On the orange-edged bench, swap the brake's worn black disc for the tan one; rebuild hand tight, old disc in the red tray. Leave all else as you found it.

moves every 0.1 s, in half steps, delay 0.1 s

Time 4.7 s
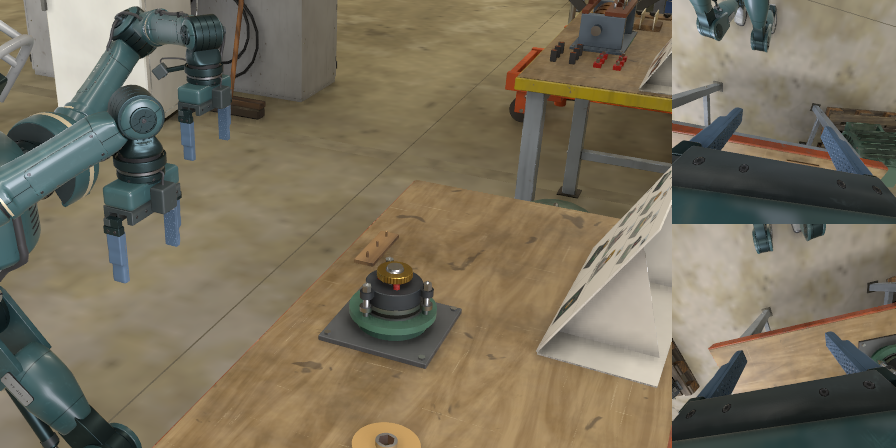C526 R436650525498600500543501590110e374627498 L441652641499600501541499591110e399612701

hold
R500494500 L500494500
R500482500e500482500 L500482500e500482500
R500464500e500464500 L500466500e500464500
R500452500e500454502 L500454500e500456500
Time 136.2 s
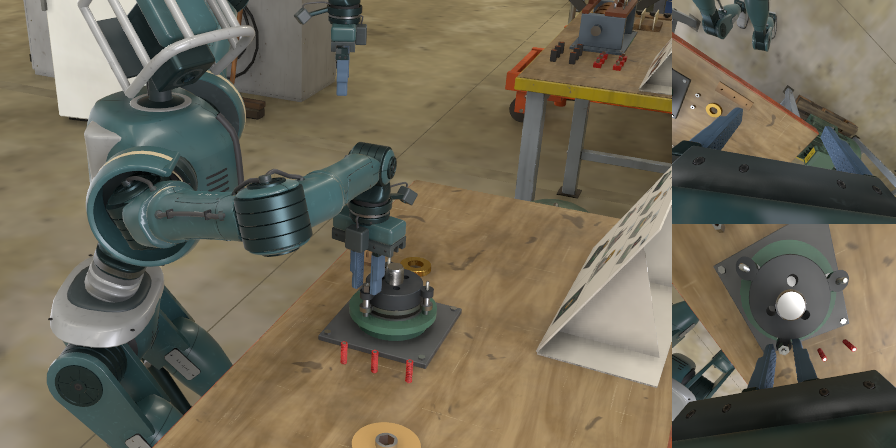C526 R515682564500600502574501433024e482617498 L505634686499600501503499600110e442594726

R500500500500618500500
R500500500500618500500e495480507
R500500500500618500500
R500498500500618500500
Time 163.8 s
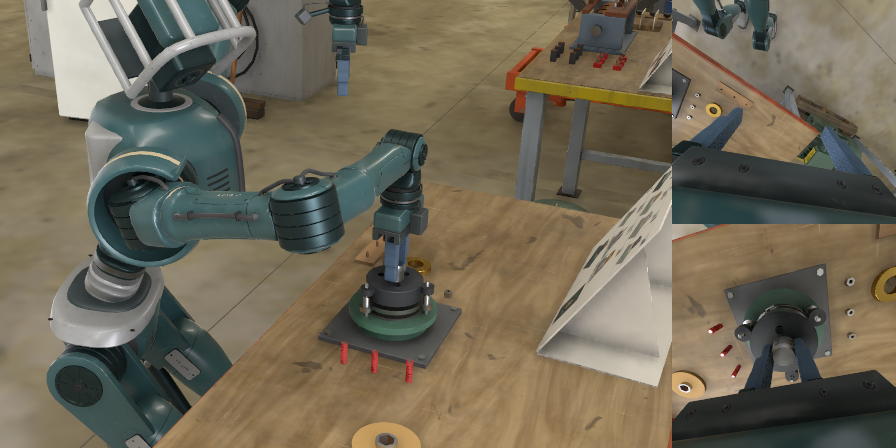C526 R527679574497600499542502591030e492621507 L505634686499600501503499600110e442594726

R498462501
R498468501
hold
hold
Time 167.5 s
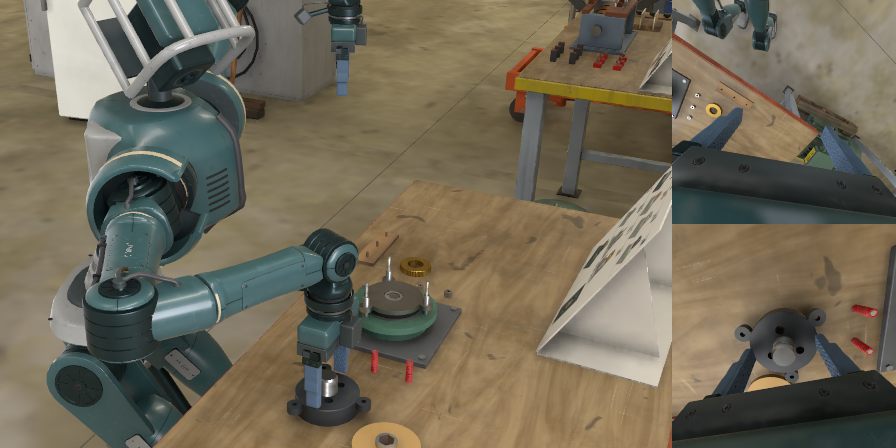C526 R499697518498600500542501591088e439640473 L505634686499600501503499600110e442594726

hold
hold
hold
R500496500
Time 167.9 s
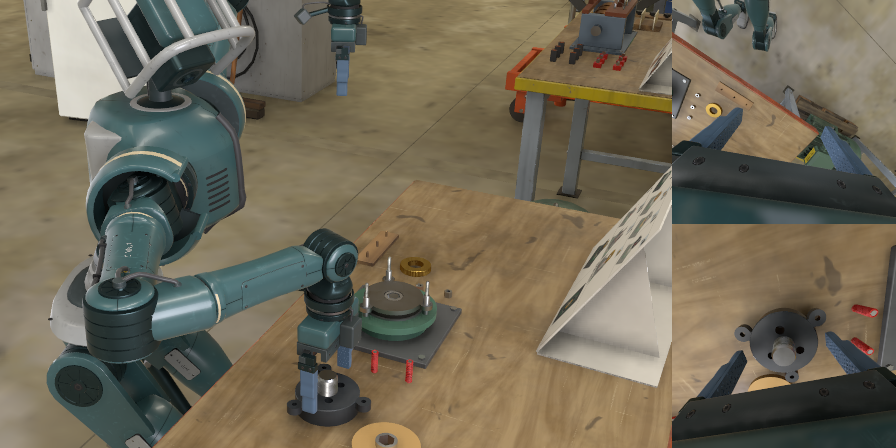C526 R499697518498600500542501591110e439640473 L505634686499600501503499600110e442594726

R500476500
R501456504
R510448520
R523452544
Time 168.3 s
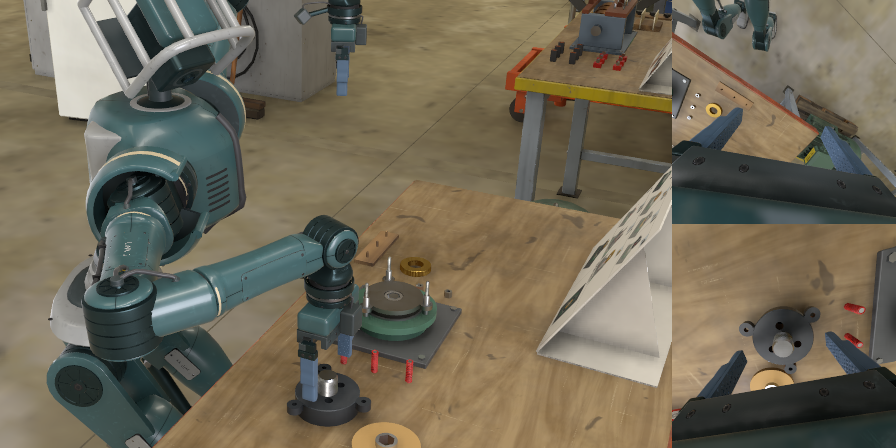C526 R500689520498600500542501591110e441638474 L505634686499600501503499600110e442594726

R537466572e582460521
R547478592
R548486599
R546494604
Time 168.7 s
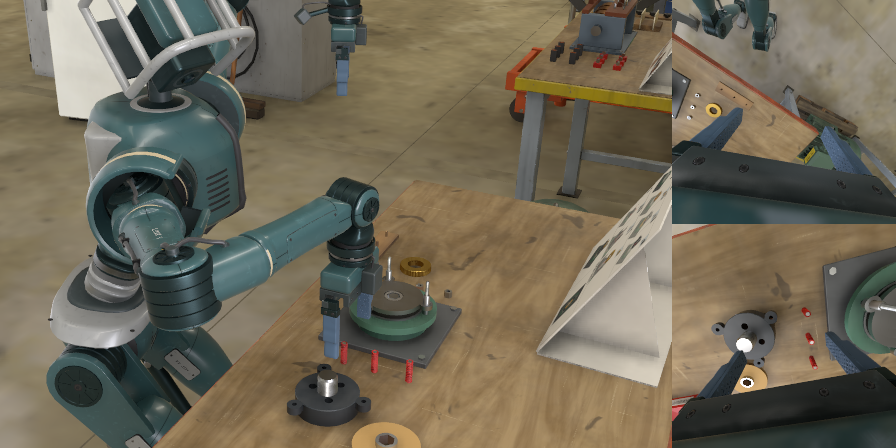C526 R508684536498600499542501591110e456632478 L505634686499600501503499600110e442594726

R549500604
R550504602e595474571
R545508594
R539512583
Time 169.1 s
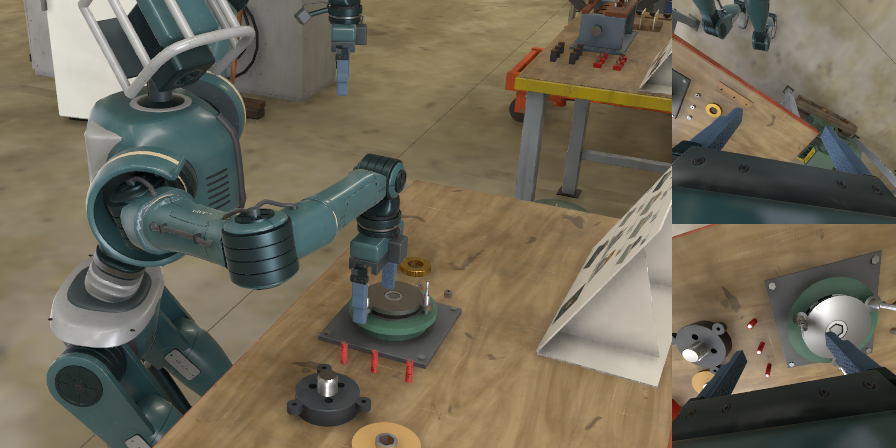C526 R520684560497600499542502591110e482624495 L505634686499600501503499600110e442594726

R532516570
R528520556
R519522537
R510522518
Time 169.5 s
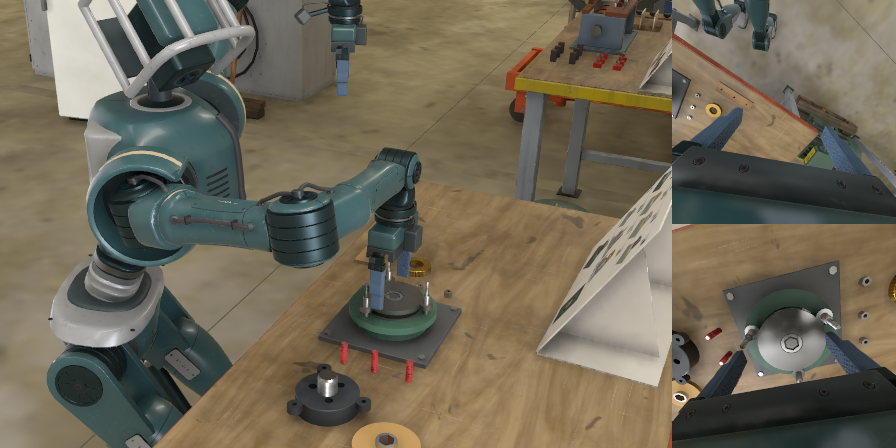C526 R526688573497600500542501591110e492625506 L505634686499600501503499600110e442594726

R504520505
R498518501
R498512501
hold
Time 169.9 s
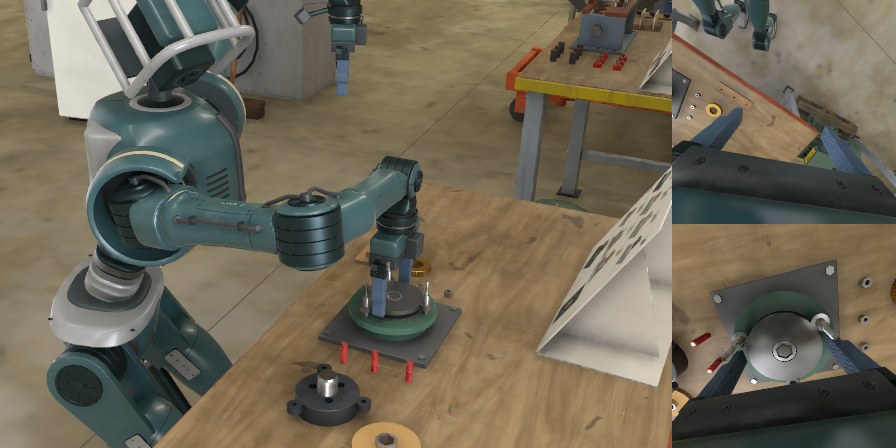C526 R526692574498600500542501591110e493627507 L505634686499600501503499600110e442594726

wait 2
R499500498500500500460
R500500500500500500460
R500500500500500500460
R500500500500500500460
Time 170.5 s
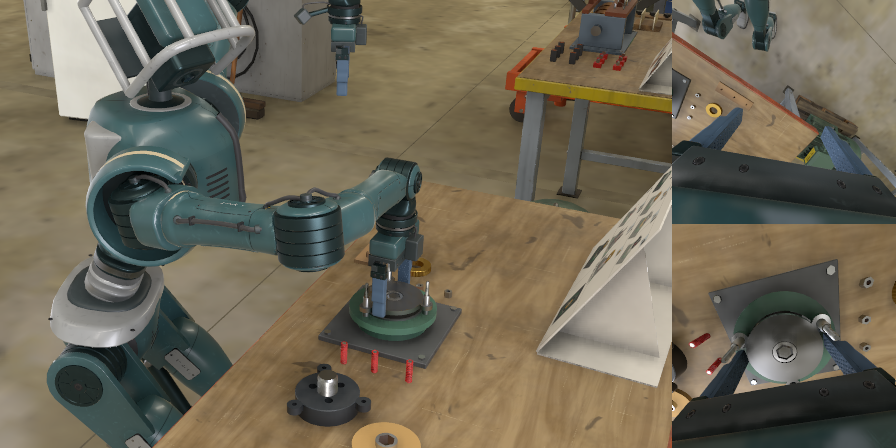C526 R526692574498600500542501591101e493627506 L505634686499600501503499600110e442594726

R500500500500500500490
R500500500500500500490
R500490500500500500490
R502474499
R502464499e494480500
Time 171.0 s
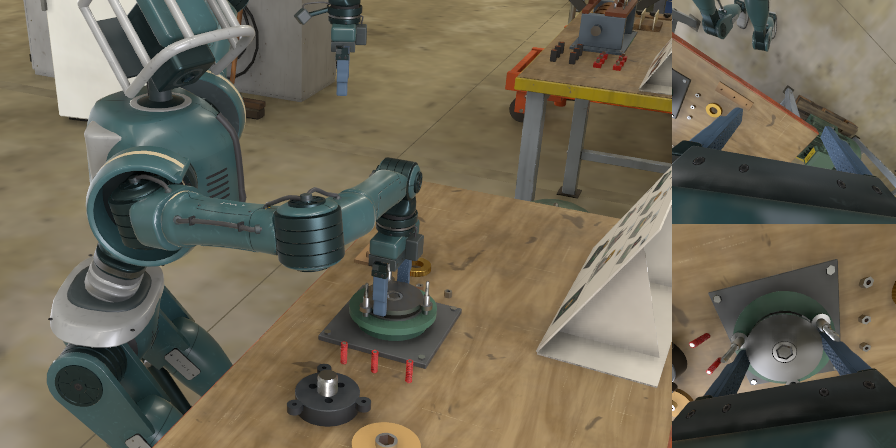C526 R526691574497600500542501591098e492626506 L505634686499600501503499600110e442594726

R500464500e494480500
R500474500e497484503
hold
hold
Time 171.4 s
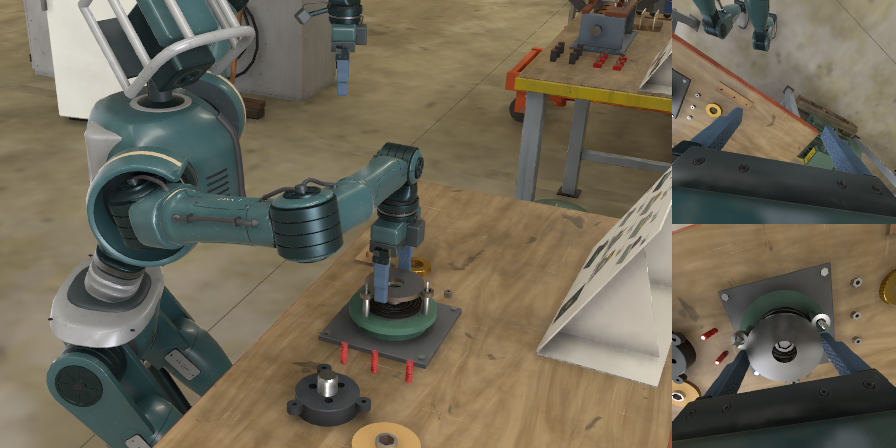C526 R526685574498600500542501591098e492624506 L505634686499600501503499600110e442594726

hold
R500474503
R501452502
R511448485
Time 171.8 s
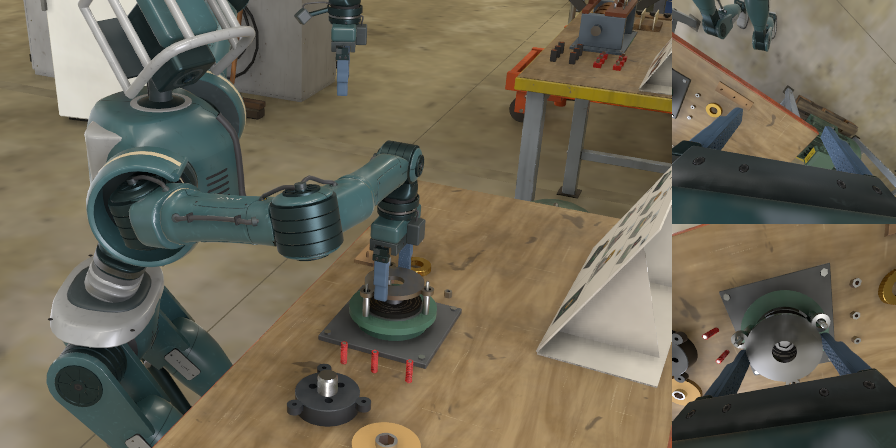C526 R526683574497600500542501591098e492623507 L505634686499600501503499600110e442594726

R521458463
R532476437
R541492416
R546504407
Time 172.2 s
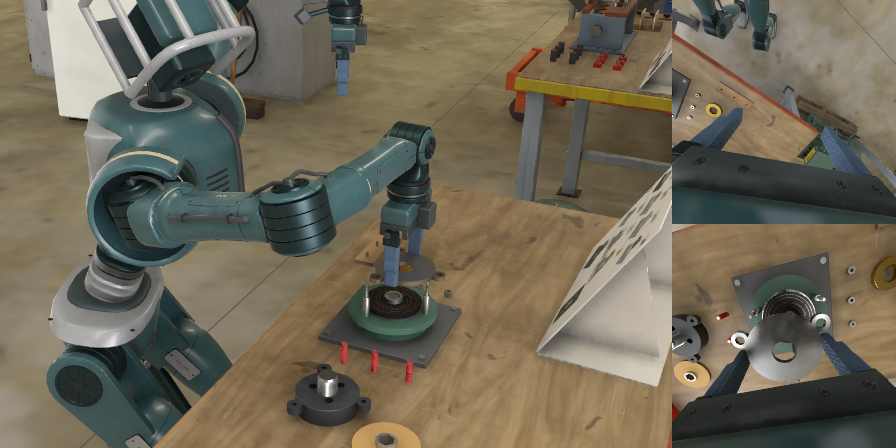C526 R531675566498600500542501591098e488621503 L505634686499600501503499600110e442594726

R551512407e478512472
R551520407
R551528407
R547542408
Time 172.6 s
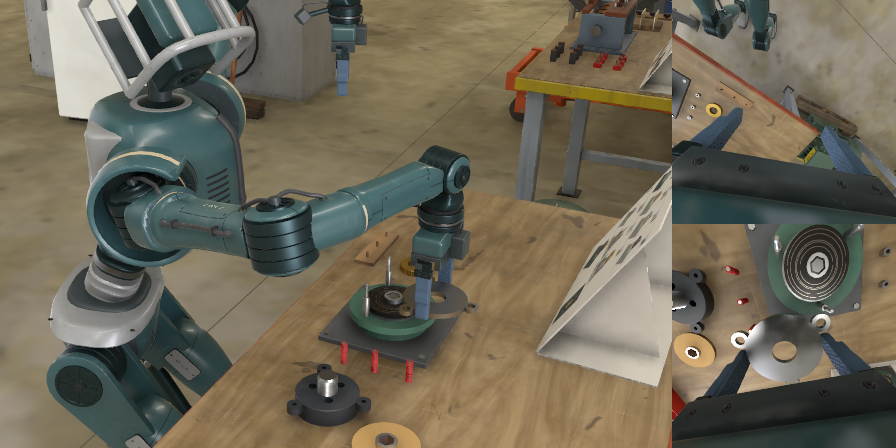C526 R543679543497600500542501591098e483626496 L505634686499600501503499600110e442594726

R542554412
R536558426
R529558442
R519556464
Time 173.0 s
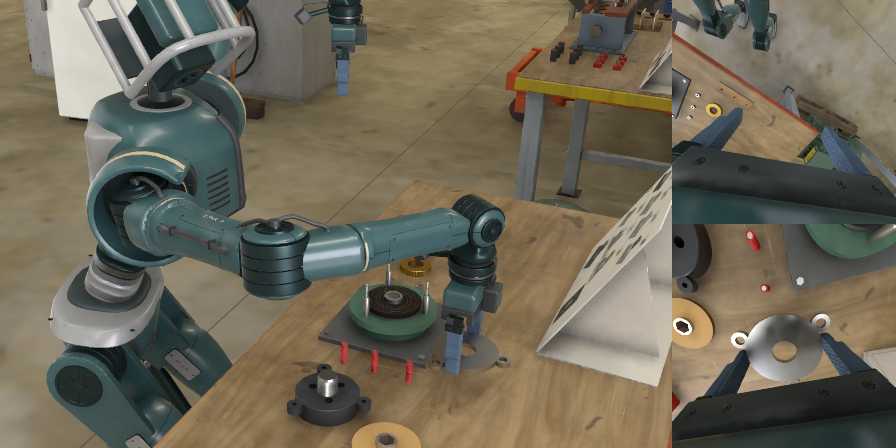C526 R552691525497600500542501591098e483633494 L505634686499600501503499600110e442594726

R513550481
R508540493
R503530500
R501522502
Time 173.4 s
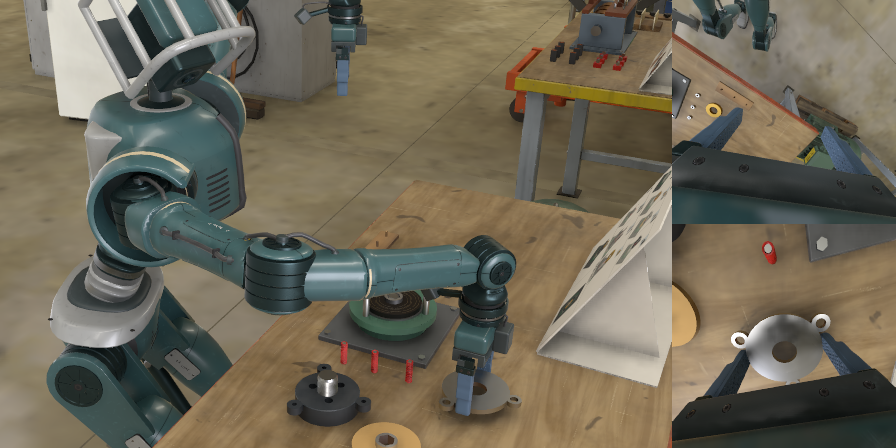C526 R554702521498600500542501591098e484637495 L505634686499600501503499600110e442594726

R503514500e503500503
R501506502e503494503
hold
R498496501
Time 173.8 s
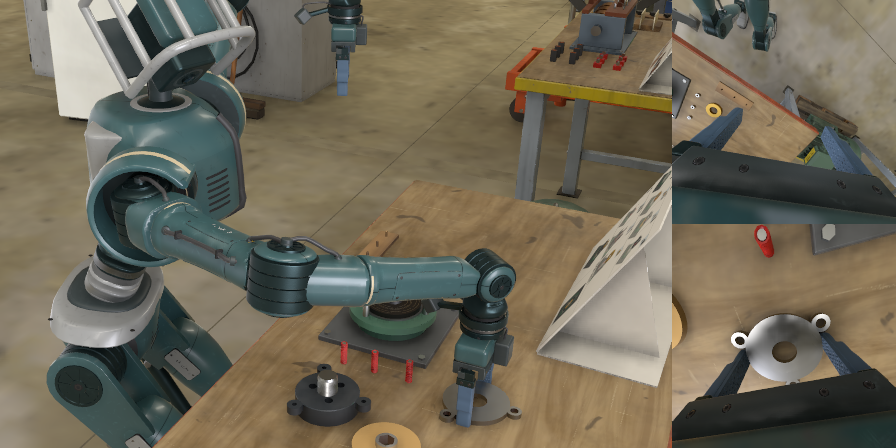C526 R554705521498600500542501591098e484637495 L505634686499600501503499600110e442594726

hold
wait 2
R500500500500500500514
hold
hold
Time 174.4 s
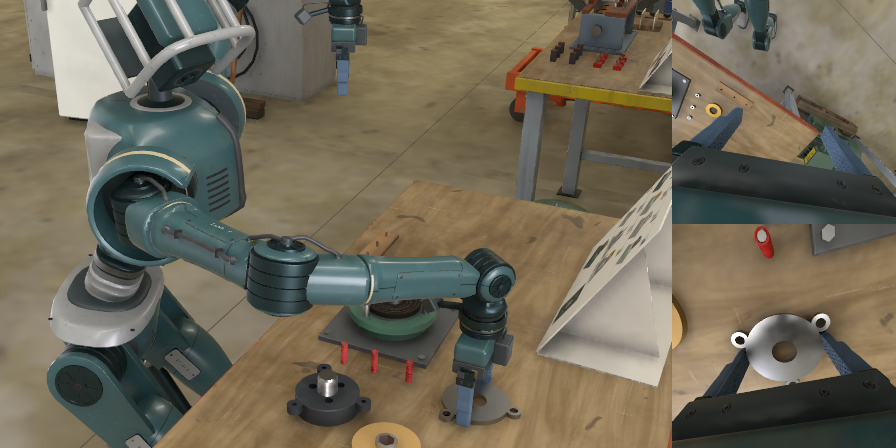C526 R554705521498600500542501591108e485637495 L505634686499600501503499600110e442594726

hold
R498488501
R498462504
R493442517
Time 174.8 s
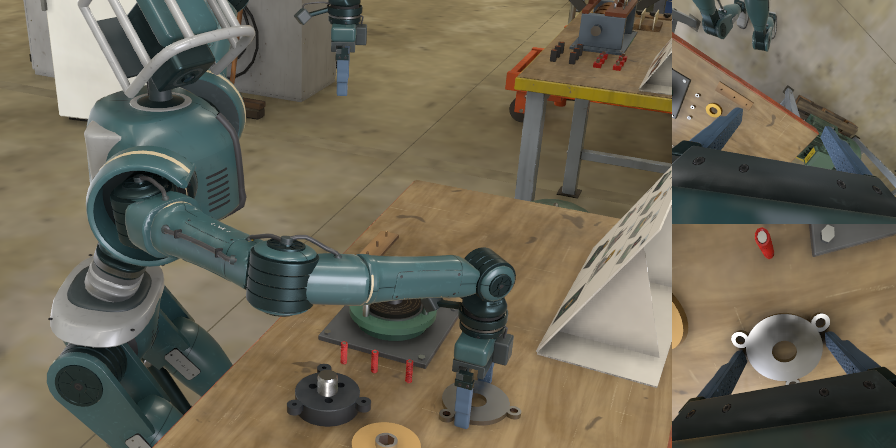C526 R554704521498600500542501591110e484637495 L505634686499600501503499600110e442594726

R482432537
R469430559
R460432575
R455440585
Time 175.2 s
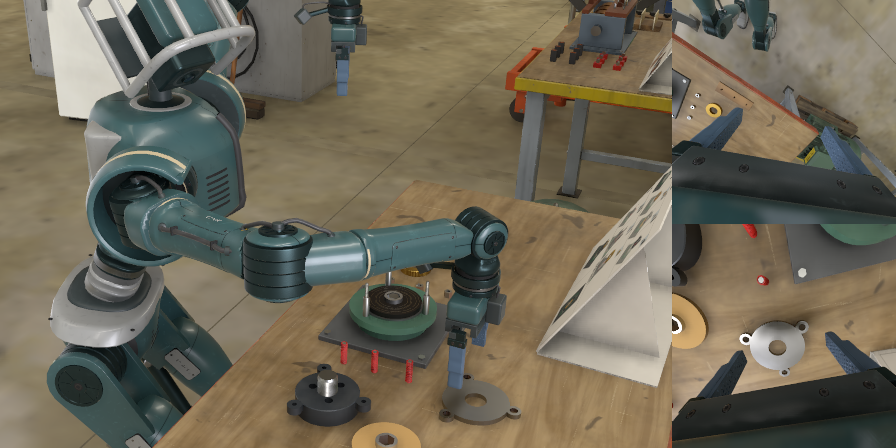C526 R549688531498600500542501591110e483629495 L505634686499600501503499600110e442594726

R450450592
R450460595e510468520
R450466597
R453474595
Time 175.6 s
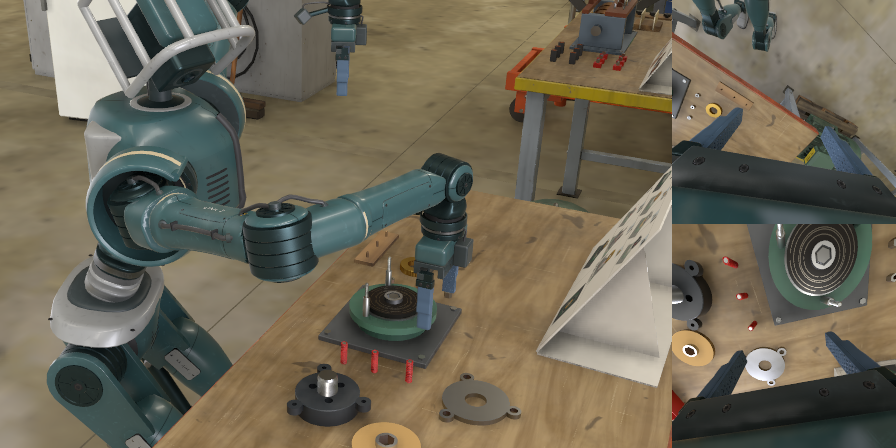C526 R539677551498600500542501591110e485623499 L505634686499600501503499600110e442594726

R456484587
R458494574
R465500560
R476506542
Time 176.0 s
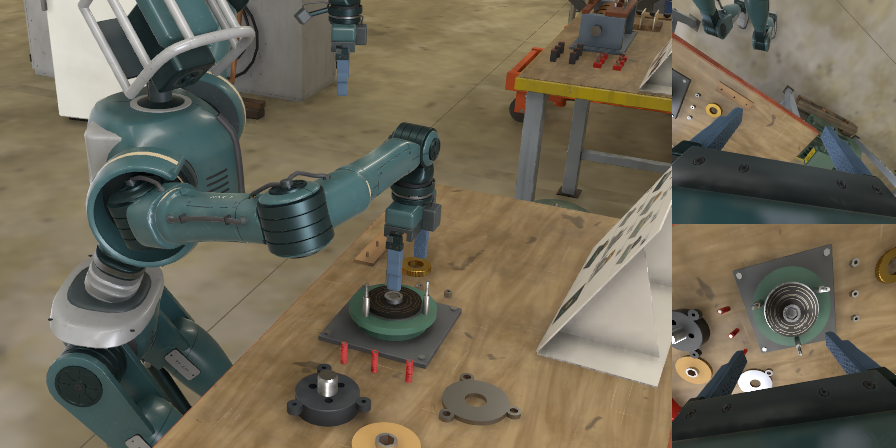C526 R530674567498600499542501591110e489620504 L505634686499600501503499600110e442594726

R487516522
R495516507
hold
R500502500
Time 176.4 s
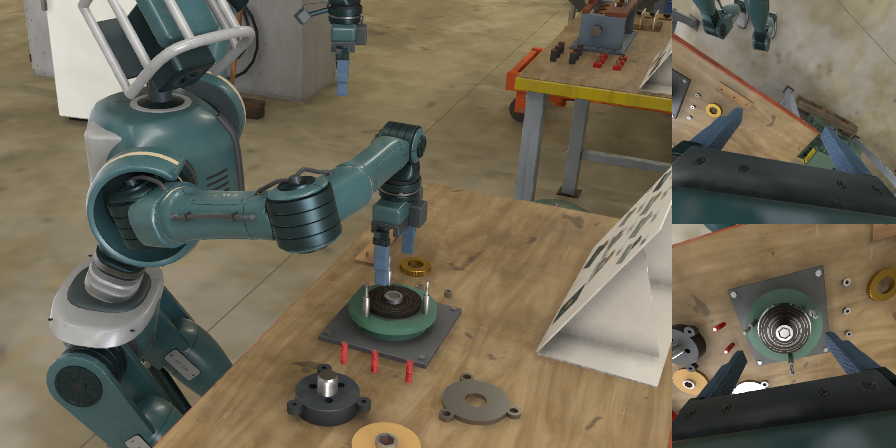C526 R526677573498600500542501591110e491621507 L505634686499600501503499600110e442594726

hold
hold
hold
R502518499500500500460
R502536499500500500460
